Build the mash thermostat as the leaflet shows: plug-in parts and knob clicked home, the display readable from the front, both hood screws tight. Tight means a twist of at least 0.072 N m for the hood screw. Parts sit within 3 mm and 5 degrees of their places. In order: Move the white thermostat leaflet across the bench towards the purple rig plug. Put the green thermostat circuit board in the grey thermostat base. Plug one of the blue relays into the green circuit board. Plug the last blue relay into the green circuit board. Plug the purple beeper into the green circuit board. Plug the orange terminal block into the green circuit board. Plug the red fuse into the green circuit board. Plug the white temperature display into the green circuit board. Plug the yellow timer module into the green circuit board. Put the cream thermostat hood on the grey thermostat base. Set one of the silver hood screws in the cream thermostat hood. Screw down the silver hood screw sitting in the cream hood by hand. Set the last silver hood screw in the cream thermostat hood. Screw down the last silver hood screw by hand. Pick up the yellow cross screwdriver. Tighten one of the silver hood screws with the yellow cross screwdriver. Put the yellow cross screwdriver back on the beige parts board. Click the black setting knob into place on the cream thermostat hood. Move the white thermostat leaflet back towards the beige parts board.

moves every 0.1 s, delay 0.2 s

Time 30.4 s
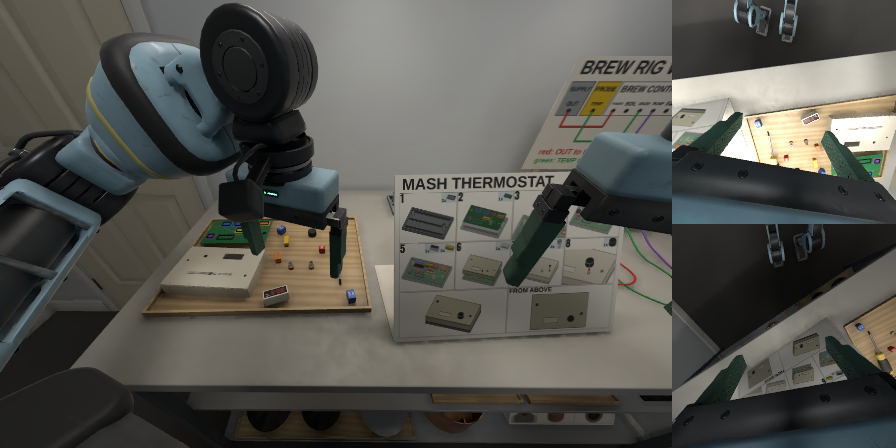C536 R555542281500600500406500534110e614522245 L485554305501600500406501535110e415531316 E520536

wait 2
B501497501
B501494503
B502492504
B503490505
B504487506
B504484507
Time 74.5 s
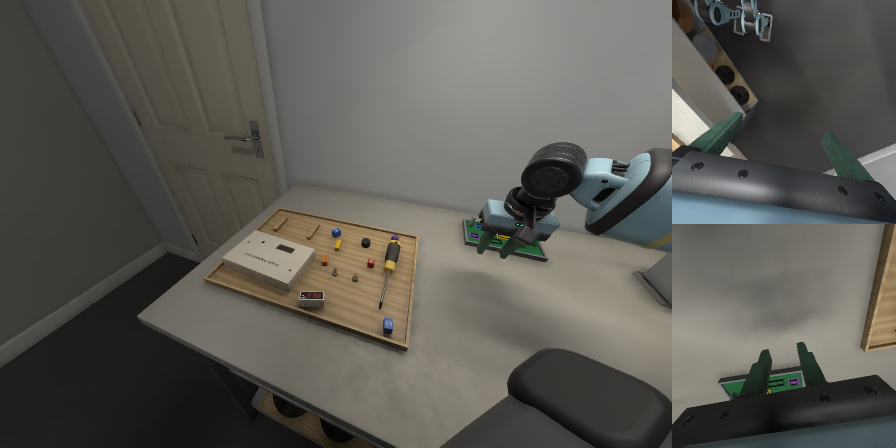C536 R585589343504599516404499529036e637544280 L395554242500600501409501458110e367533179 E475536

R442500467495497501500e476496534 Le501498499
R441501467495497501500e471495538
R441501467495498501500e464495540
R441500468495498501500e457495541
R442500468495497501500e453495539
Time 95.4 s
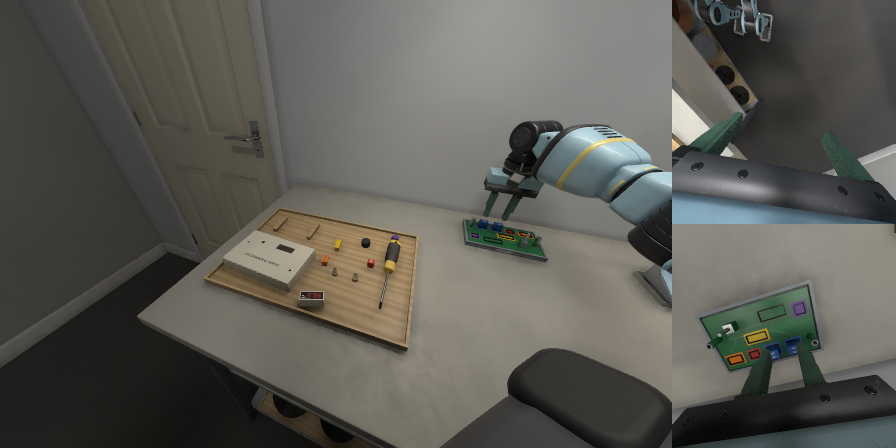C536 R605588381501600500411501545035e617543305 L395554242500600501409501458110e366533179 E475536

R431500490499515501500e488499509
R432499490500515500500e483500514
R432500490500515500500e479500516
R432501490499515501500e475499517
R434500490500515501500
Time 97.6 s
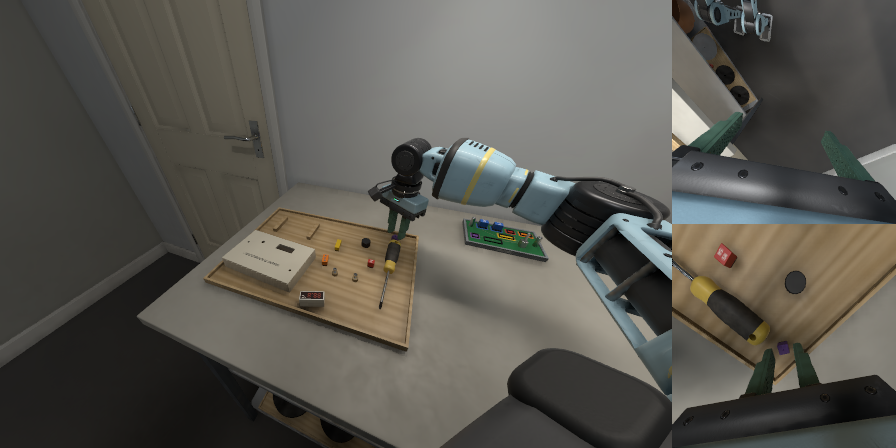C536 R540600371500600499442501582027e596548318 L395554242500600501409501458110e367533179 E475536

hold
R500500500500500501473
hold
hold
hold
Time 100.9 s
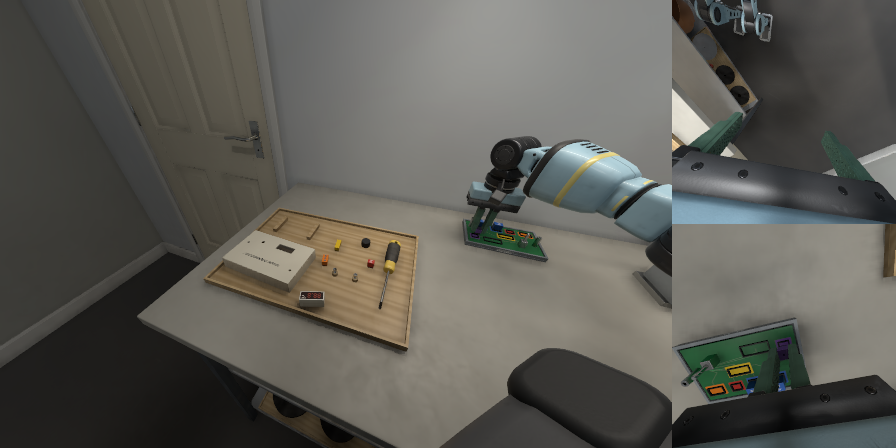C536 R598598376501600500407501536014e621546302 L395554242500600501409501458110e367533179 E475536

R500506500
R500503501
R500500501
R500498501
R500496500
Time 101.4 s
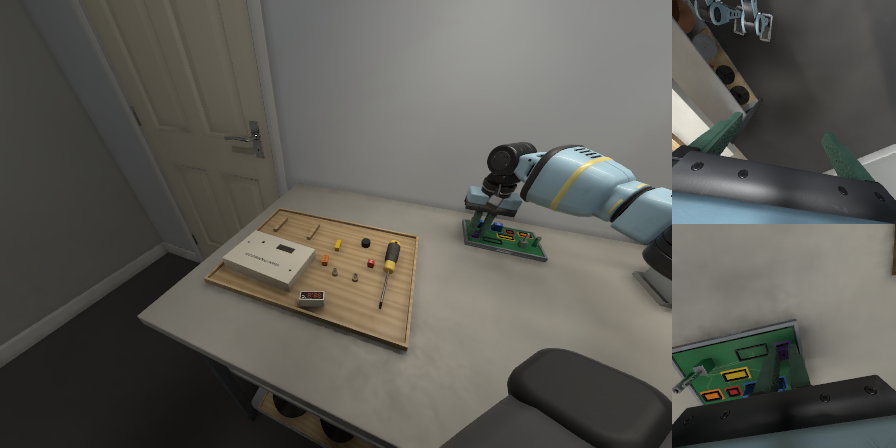C536 R599600376501600500407501536014e621546302 L395554242501600501409501458110e367533179 E475536

hold
hold
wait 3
R500501501
R500503501500500500515
R500503501500500500506
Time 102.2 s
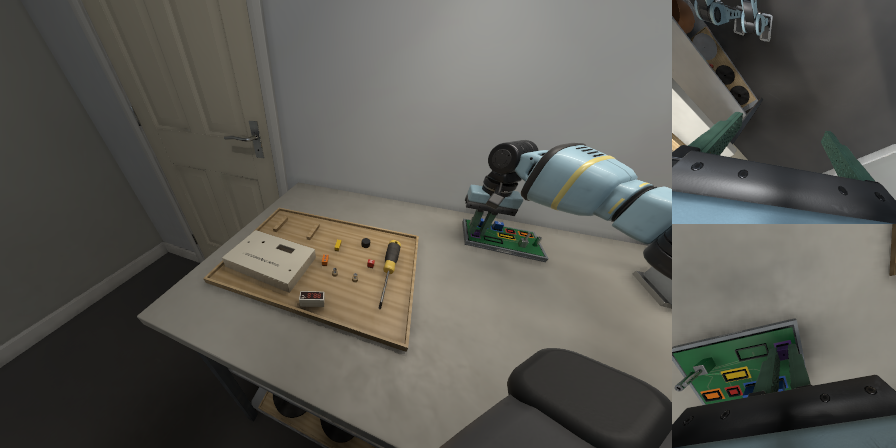C536 R598599376501600500407501536014e621546301 L395554242500600501409501458110e367533179 E475536

hold
hold
hold
hold
R500489499
R499477499500500500514
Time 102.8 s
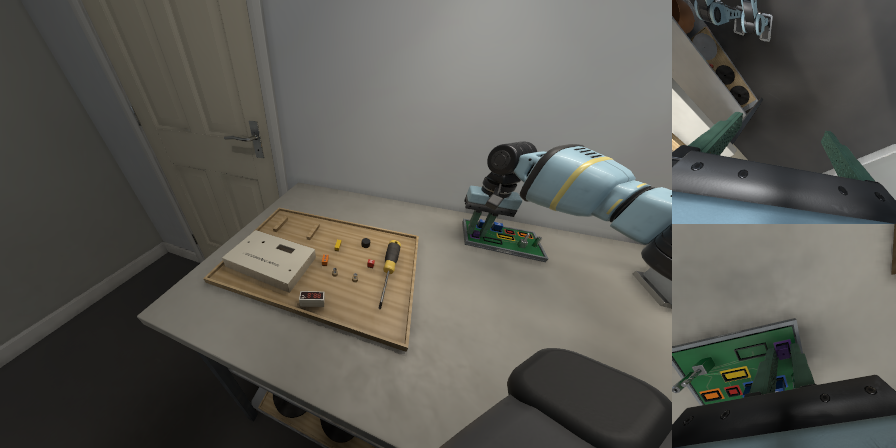C536 R598600376500600500407501536020e621546302 L395554242500600501409501458110e367533179 E475536

R491473497e499490502
R479477495500499500500
R461486491500497500500
R446495487499496500500
R439500485499495500500
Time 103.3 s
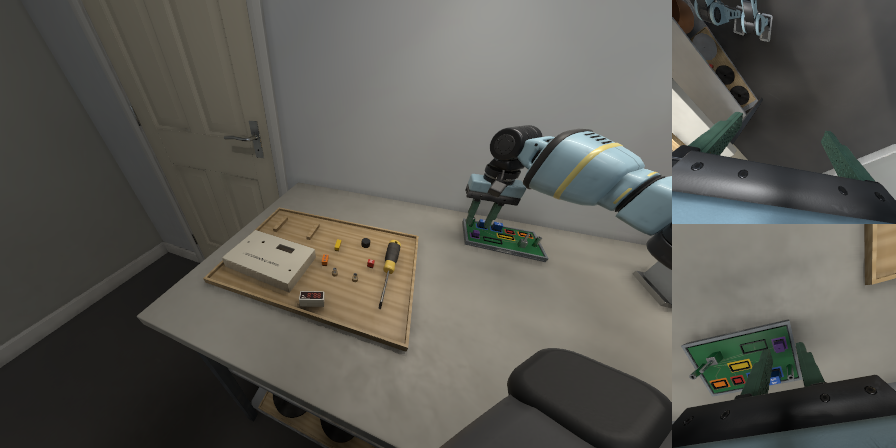C536 R594589375500600500406500535034e620543302 L395554242500600501409501458110e367533179 E475536

R439500485500495500500
R439500485500496500500e481497515
R439500485500496500500e477496517
R438499486500496500500e472498519
R438500486499495500500e469500519
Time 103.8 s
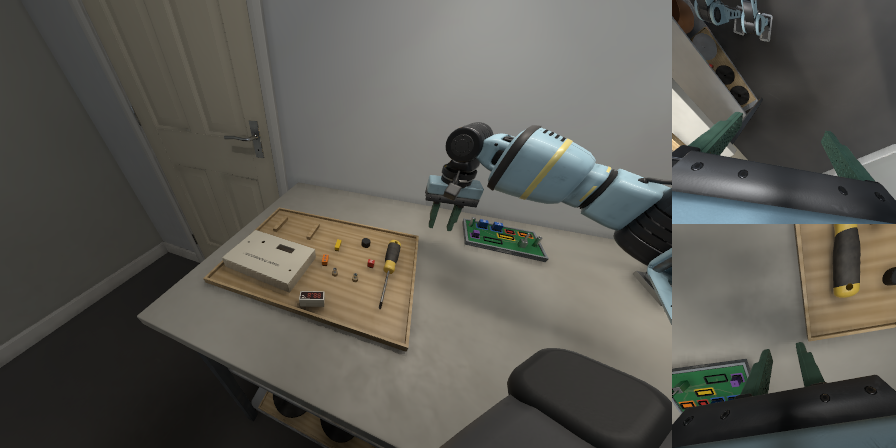C536 R563588367501600500404501528034e613543308 L395554242500600501409501458110e367533179 E475536

R439500486499495501500e467499518
R439500485500496501500e463499518
R439500485500496500500e459499517
R438500485500495500500e457499515
R439500486500496501500e454498513
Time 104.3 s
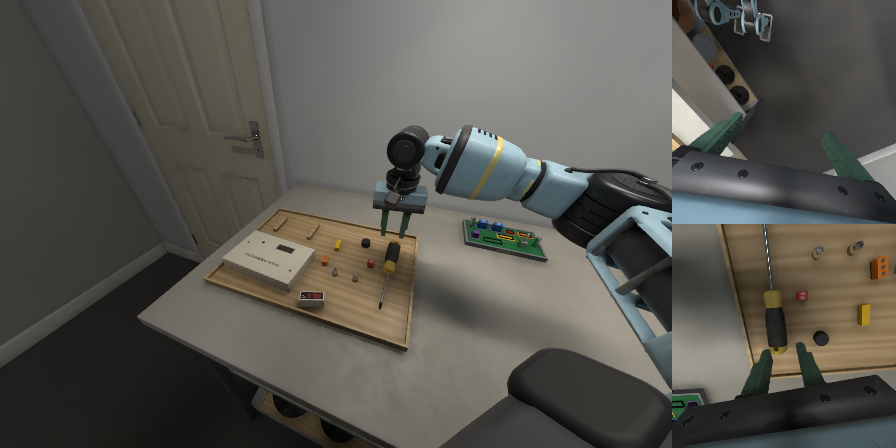C536 R527588358500600500402501519034e591543320 L395554242500600501409501458110e366533179 E475536

R440500486500496501500e453497510
R446501487500496500500
R456503490501496500500
R474509494
R491512498
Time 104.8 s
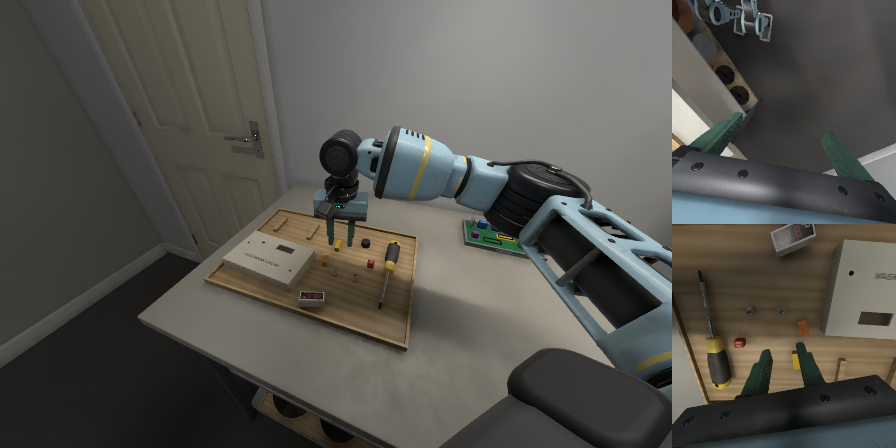C536 R496589351501600500401501511034e567542325 L395554242500600501409501458110e367533179 E475536

R499509500
hold
R500500500
hold
hold
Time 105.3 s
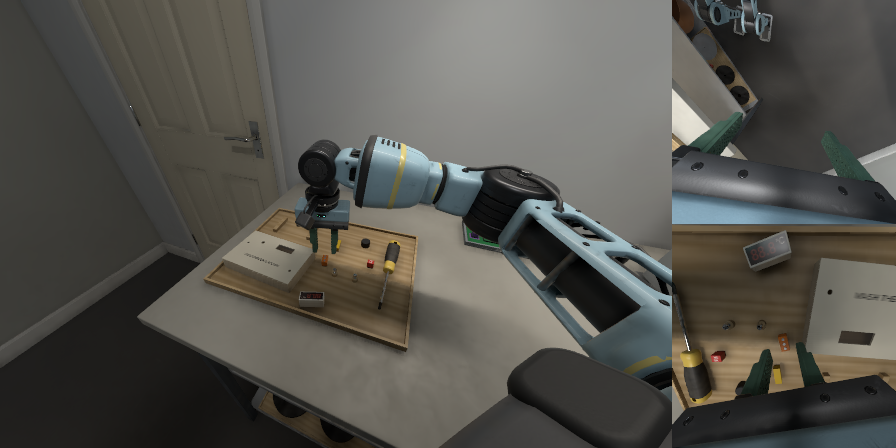C536 R492593349500600500401500510034e565544325 L395554242501600501409501458110e367533179 E475536

R500510500499501500492
R500520500499502500500
R500523500
R500517501
R500509500
R500502500
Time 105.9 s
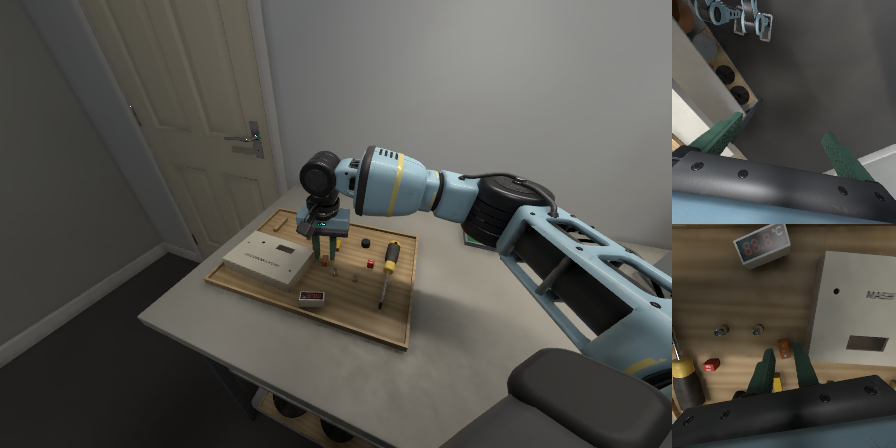C536 R491599349500600499401500512026e565547325 L395554242500600501409501458110e367533179 E475536

R500500500
R500500500500500500474
hold
R500500500
hold
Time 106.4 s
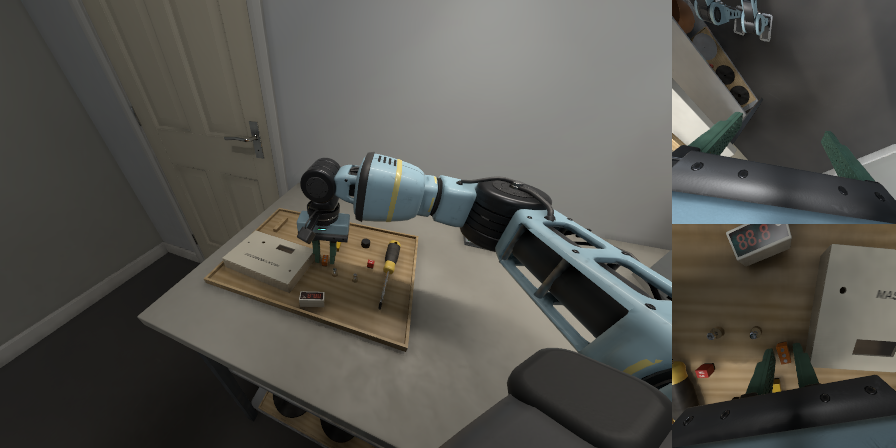C536 R492601349500600499401500512016e565548325 L395554242500600501409501458110e367533179 E475536

hold
hold
R500487500
R501474500
R504466500e503481500
R512467501500498500500
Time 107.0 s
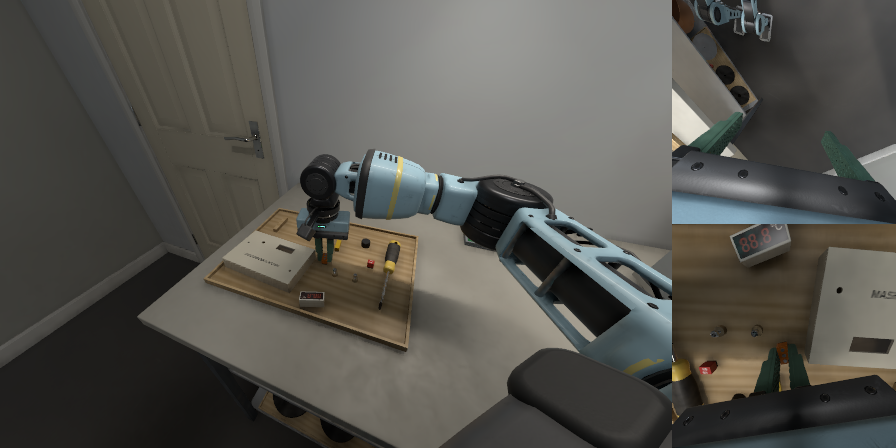C536 R492596350500600500401500512013e565546325 L395554242500600501409501458110e367533179 E475536

R530476505500492500500
R548488509500487500500
R560496511500484500500
R565499512500483500500e553500487
R566500512499483500500e552500483
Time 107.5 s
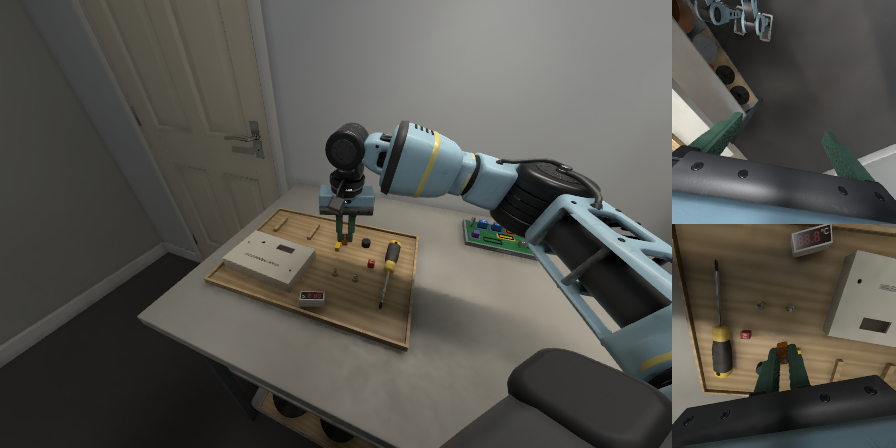C536 R510585353500600500400500495013e582542323 L395554242501600501409501458110e367533179 E475536

R566500512500482500500e548502481
R565501511500482500500e543502480
R566501512500482499500e539501479
R566500512500483500500e537500477
R566500512500483500500
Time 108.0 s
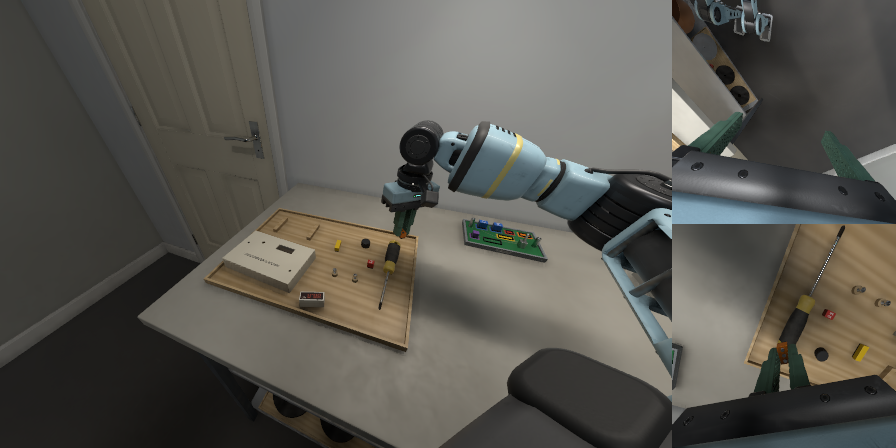C536 R546585360500600500407500463013e607542312 L395554242501600501409501458110e367533179 E475536

R566499512501483500500
R566500512501482499500
R566501512500482499500
R565500512500482500500
R565500512501482500500
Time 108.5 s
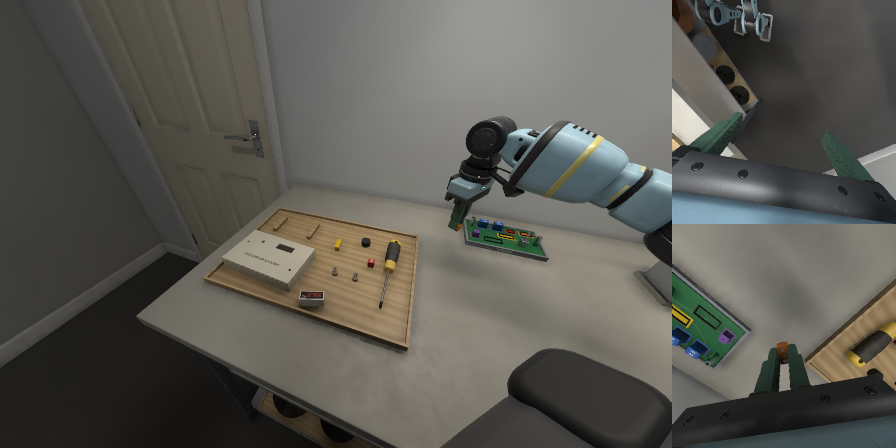C536 R578585366500600500422500438013e619542303 L395554242501600501409501458110e367533179 E475536

R566500512501483500500
R566500512501483499500e506496495
R565501512501482499500
R563501513501483499500
R558503512501484499500
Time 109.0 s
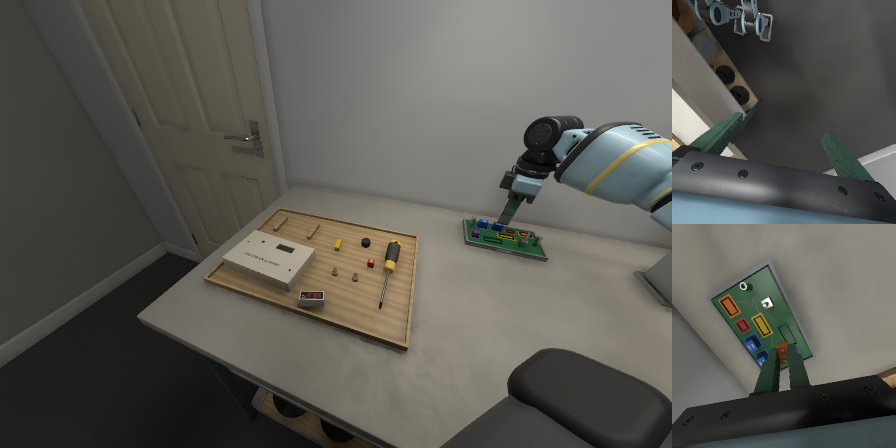C536 R617585373499600499448499415013e625542297 L395554242500600501409501458110e367533179 E475536

R540510508501489499500
R522519505501494499500
R509521503501497499500
R502518502
R500510501
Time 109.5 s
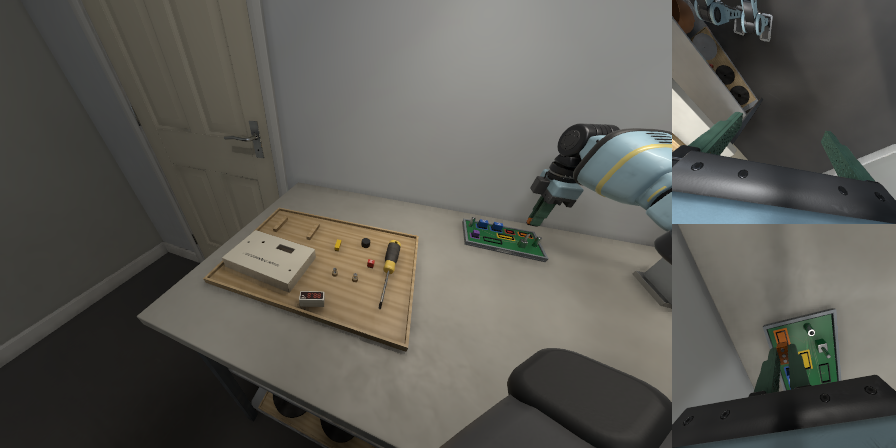C536 R635592377500600500464500407013e622544301 L395554242500600501409501458110e367533179 E475536

R499504500
hold
R500500500
hold
hold
hold
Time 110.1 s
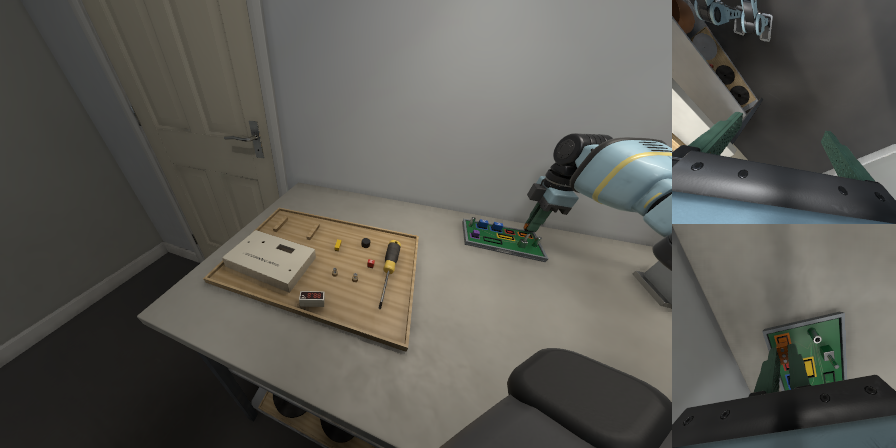C536 R635595377500600500464500407013e622545300 L395554242500600501409501458110e367533179 E475536

R500504500499500499500
R500509500499499498500
R500511501
R500509500
R500507500
R500505500
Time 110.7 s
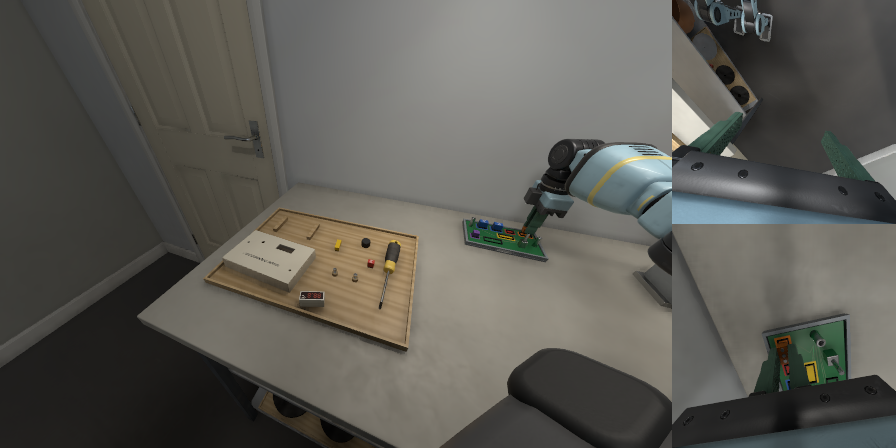C536 R635599377502600499465500406013e621546301 L395554242500600501409501458110e367533179 E475536

R500501500
R500499501
R500496501
R500495501
R500496500
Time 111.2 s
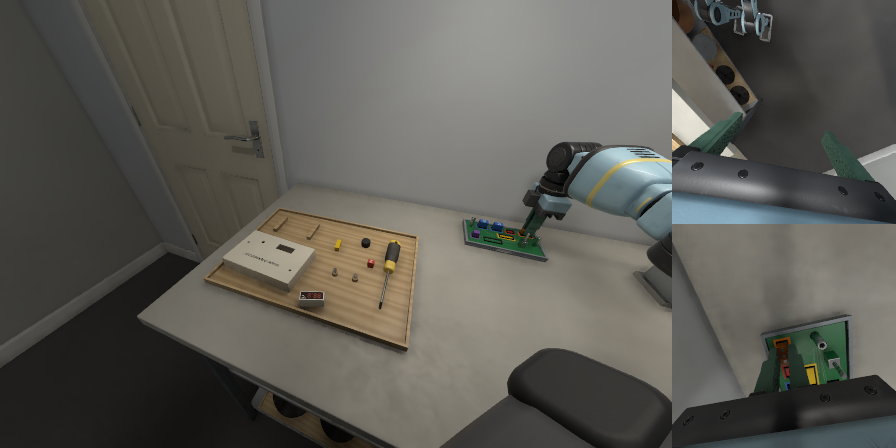C536 R635599377502600499465499406013e621546301 L395554242500600501409501458110e367533179 E475536

hold
hold
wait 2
R500502501
R500504501500500500514
R500503501500500500506
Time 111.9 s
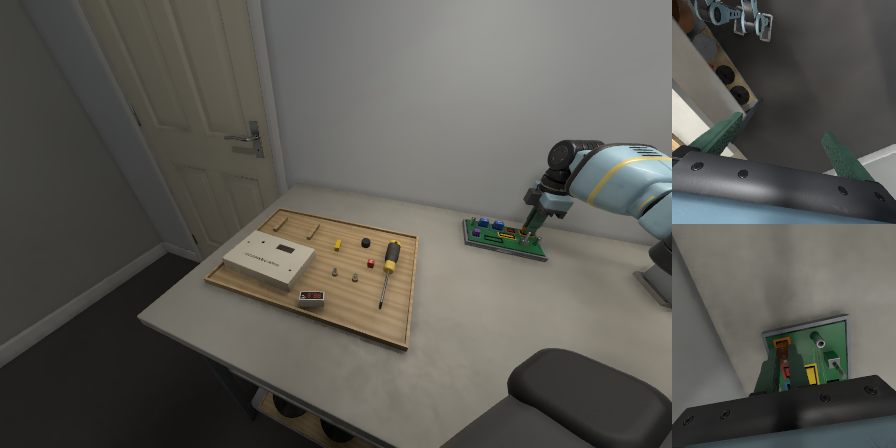C536 R635598377502600499465500406013e622546301 L395554242500600501409501458110e367533179 E475536

R500501500
hold
hold
hold
R500488500
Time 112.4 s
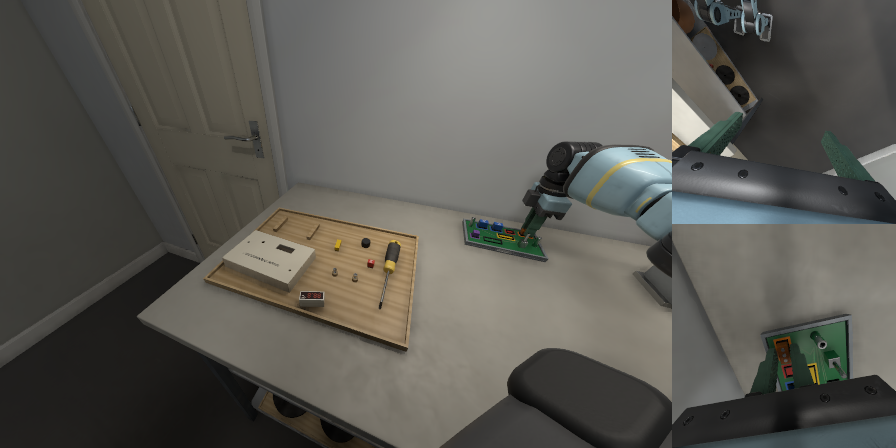C536 R635599377502600499465500406019e621546301 L395554242500600501409501458110e367533179 E475536

R498476499500500500513
R486473496
R472478493
R455487489500499500500e512496487 Le500501500
R442495485e511498488
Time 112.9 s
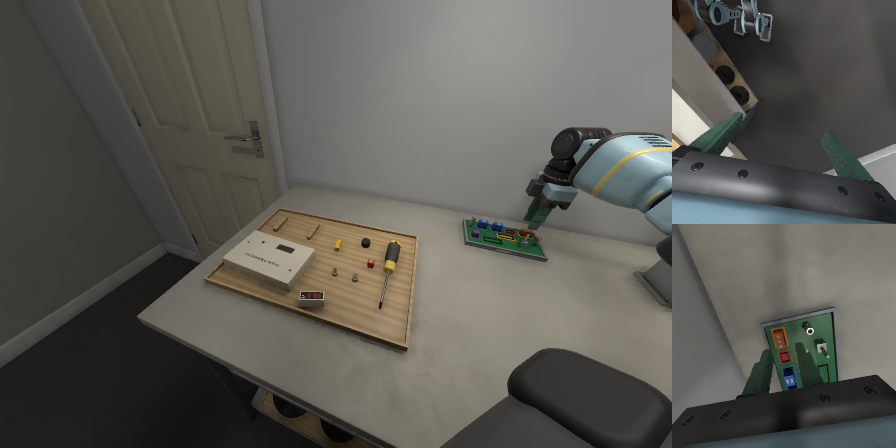C536 R629589376502600499465500406032e624544299 L395554242500600501409501458110e367533179 E475536

R435500483499498501500e506501493
R434501483e501501499
R435501484499499501500e497500504
R434500484499499501500
R434500483499498501500
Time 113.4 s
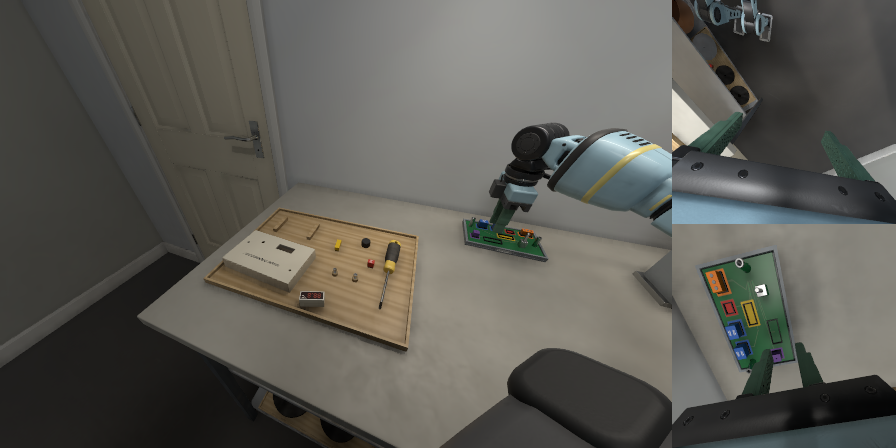C536 R597588367502600500467501406032e626543296 L395554242500600501409501458110e367533179 E475536

R434500483
R435501484
R434500484500499501500e476498522
R434500484500498501500e474497522
R434500483e470497523
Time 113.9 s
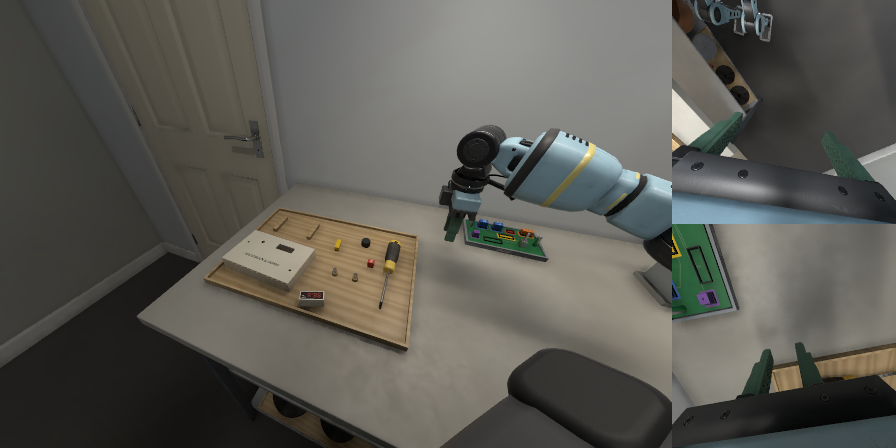C536 R562588358501600500469500405032e617544305 L395554242500600501409501458110e366533179 E475536

R434501483499498500500e464500525
R436500484e460498524
R441501486500499500500
R450502488501499501500
R470509492
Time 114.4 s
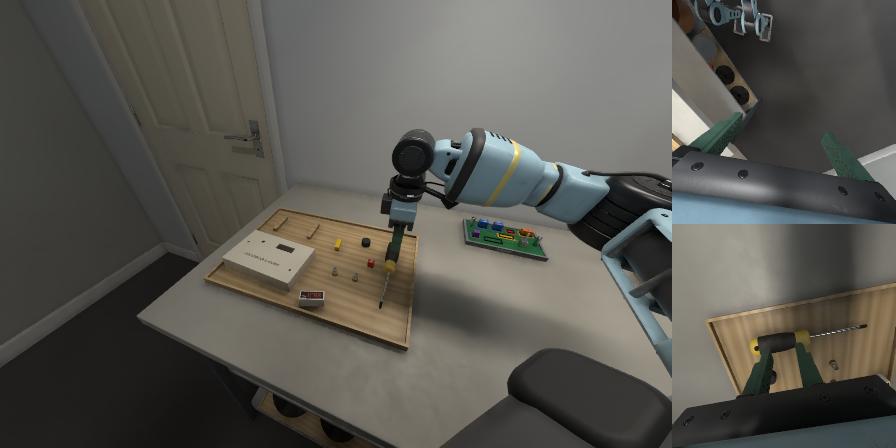C536 R531588350501600500471500404032e602543315 L395554242500600501409501458110e367534179 E475536

R488512497
R499509500
hold
hold
hold
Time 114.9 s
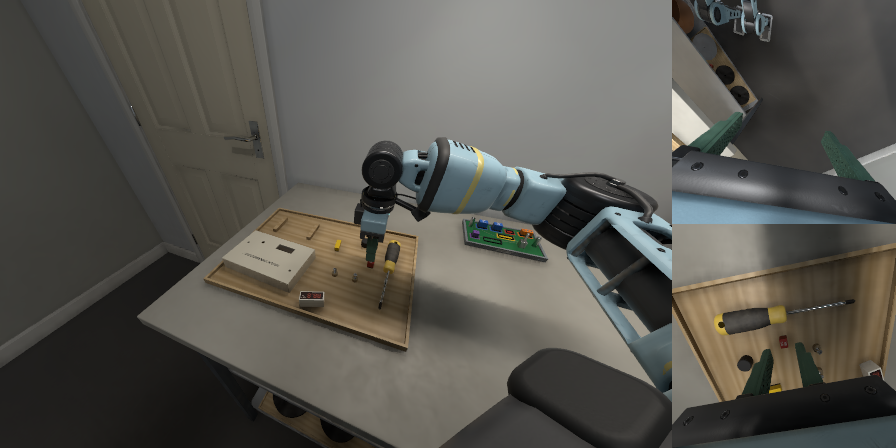C536 R520592347500600500472500404032e592545320 L395554242500600501409501458110e366533179 E475536

hold
R500511500500502500492
R501521500499504500500
R501522500499503500500
R500517500
R500510500
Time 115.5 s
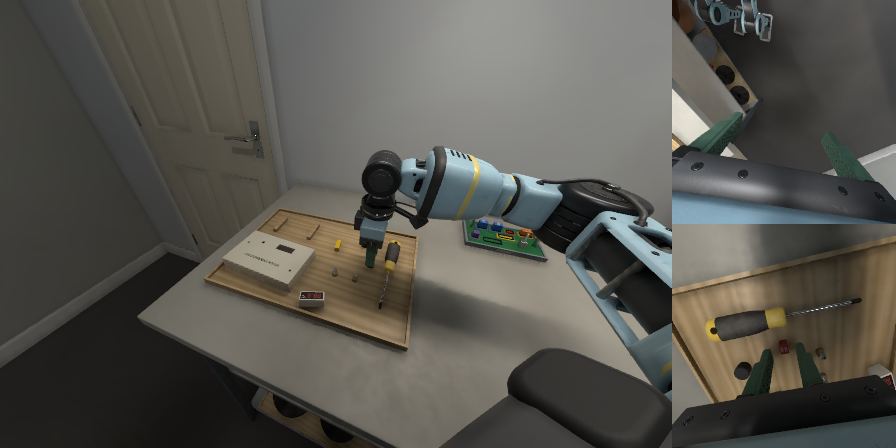C536 R520599347500600499469499405032e593547319 L395554242500600501409501458110e367533179 E475536

hold
hold
R500499500500500500476
hold
hold
